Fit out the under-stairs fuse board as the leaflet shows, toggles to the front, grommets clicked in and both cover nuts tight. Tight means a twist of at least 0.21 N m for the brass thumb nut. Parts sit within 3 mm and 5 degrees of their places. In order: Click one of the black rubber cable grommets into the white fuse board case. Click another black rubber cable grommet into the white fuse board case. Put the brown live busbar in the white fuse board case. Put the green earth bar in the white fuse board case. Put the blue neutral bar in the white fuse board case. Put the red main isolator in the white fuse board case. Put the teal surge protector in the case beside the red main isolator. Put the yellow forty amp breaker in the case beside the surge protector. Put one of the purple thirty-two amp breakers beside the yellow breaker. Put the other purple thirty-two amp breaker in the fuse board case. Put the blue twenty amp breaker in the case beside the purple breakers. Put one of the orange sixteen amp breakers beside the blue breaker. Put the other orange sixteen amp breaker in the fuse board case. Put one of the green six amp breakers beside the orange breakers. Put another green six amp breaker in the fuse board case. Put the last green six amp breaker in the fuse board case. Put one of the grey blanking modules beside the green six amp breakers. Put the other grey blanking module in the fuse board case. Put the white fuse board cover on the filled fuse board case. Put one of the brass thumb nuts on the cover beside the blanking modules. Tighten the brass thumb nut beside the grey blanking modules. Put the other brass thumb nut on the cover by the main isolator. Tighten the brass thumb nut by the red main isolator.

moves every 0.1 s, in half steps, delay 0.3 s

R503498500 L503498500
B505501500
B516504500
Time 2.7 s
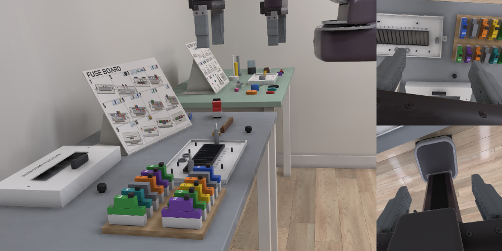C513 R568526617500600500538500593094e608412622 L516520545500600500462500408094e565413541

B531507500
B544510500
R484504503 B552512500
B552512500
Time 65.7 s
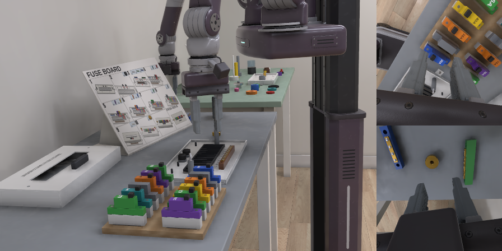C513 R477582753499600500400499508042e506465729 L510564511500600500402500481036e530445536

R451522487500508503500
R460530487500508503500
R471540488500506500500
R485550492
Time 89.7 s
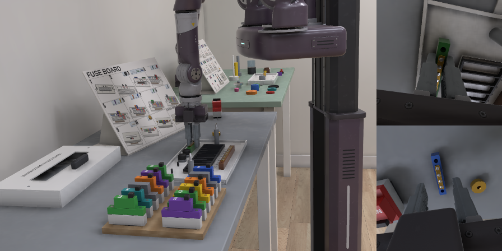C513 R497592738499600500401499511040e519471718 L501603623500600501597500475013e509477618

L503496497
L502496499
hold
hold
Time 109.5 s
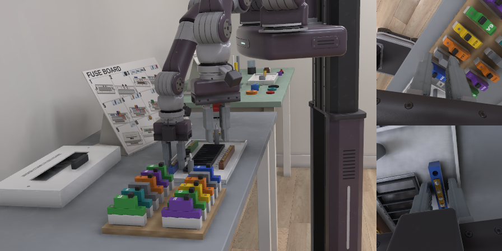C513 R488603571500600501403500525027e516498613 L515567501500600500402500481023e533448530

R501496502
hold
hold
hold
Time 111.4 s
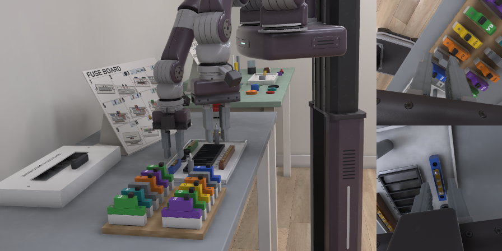C513 R488594571500600500403500525026e516487612 L515567501500600500402500481023e533448530

R509466583502514499500
R511484594502518499500
R514494594502518499500
R512496596502516499500
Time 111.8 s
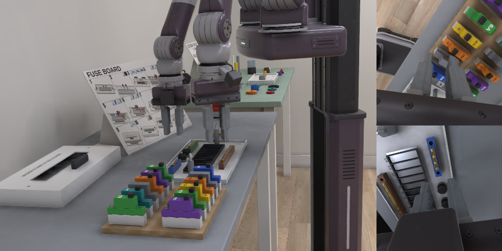C513 R488579578499600500404500529026e515469616 L515567501500600500402500481023e533448530

R512496596503516500500
R511496597501518502500
R509496596500518500500
R509494596502516499500
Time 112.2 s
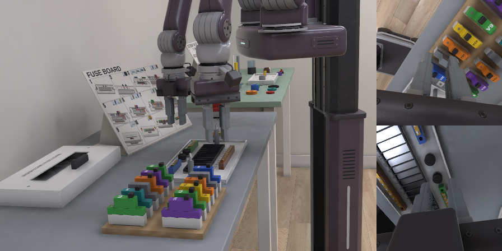C513 R490577598500600500409500540026e513459623 L515567501500600500402500481023e533448530

R508494594502516499500
R510498593502518499500
R510500593503518500500
R513498590501518502500
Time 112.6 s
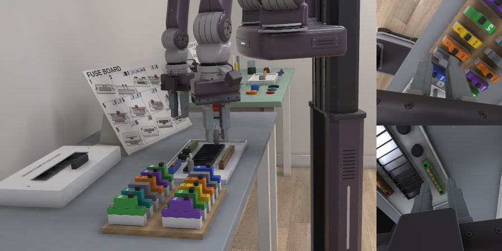C513 R492576620500600500415500553026e507452635 L515567501500600500402500481023e533448530

R515494590500518500500
R517494592500518500500
R512496593502518499500
R515498593503520500500
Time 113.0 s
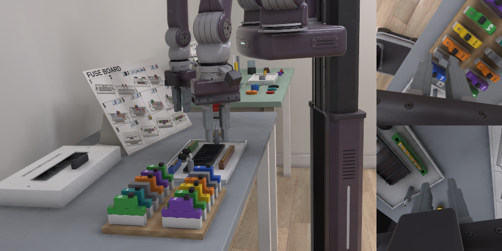C513 R494576636499600500421500562026e504450642 L515567501500600500402500481023e533448530

R520498592503520500500
R524498591501522502500
R525498590500522500500
R524498591502522499500
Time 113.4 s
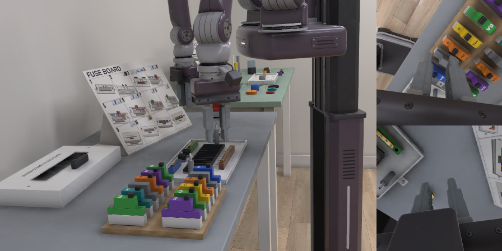C513 R498576658500600500432500573026e500449661 L515567501500600500402500481023e533448530

R524498591503522500500
R527498588503522500500
R531498587501524502500
R533498586501524502500
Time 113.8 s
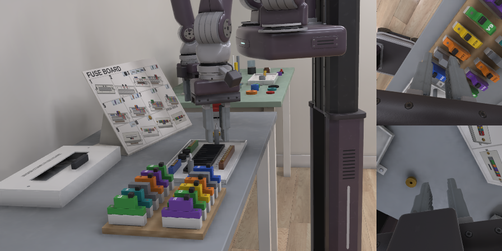C513 R502575674500600499443501582026e499448674 L515567501500600500402500481023e533448530

R534498587502524499500
R534498590502526499500
R534498590503526500500
R535500592503526500500
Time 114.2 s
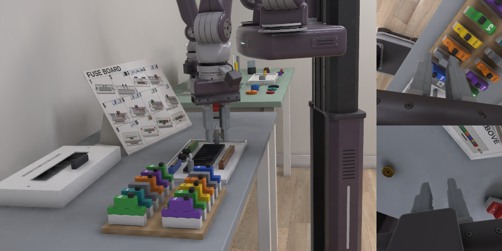C513 R509575694499600499459501591026e503448700 L515567501500600500402500481023e533448530

R534500593502524499500
R532500591502524499500
R533502589502524499500
R533502589502524499500
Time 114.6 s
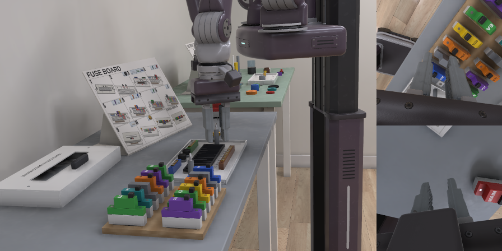C513 R515575710499600499475501597026e511448714 L515567501500600500402500481023e533448530

R533502589503526500500
R530510580503524500500
R525520568502520499500
R514532543502512499500
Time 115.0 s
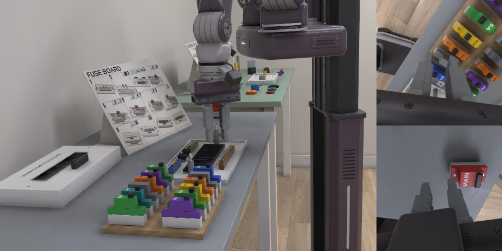C513 R522575729500600499492501600026e523448728 L515567501500600500402500481023e533448530

R504536523
R499528508
R500518503
hold
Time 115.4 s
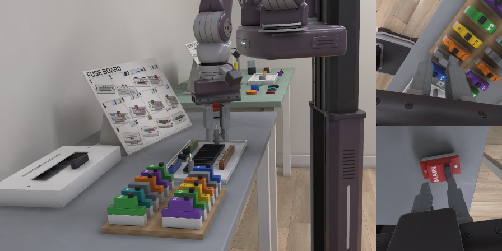C513 R527579742500600500506500600026e530453737 L515566501500600500402500481023e533448530

hold
hold
hold
R500500500
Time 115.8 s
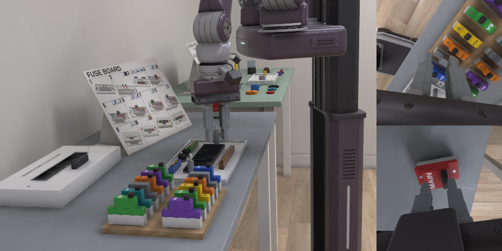C513 R527584743500600500506500600026e530457738 L515566501500600500402500481023e533448530

R499500498
hold
R502500499
hold
hold
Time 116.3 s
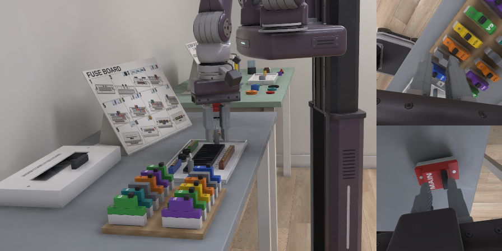C513 R527584743500600500506500600026e529457738 L515566501500600500402500481023e533448530

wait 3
R500500500500500500536
R498500501
R497502500
R499504498
R499506498
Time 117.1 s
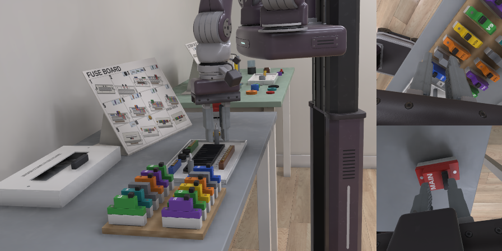C513 R527584743500600500506500600043e529457738 L515566501500600500402500481023e533448530

R500510497
R500514497
R502518499
R500522500
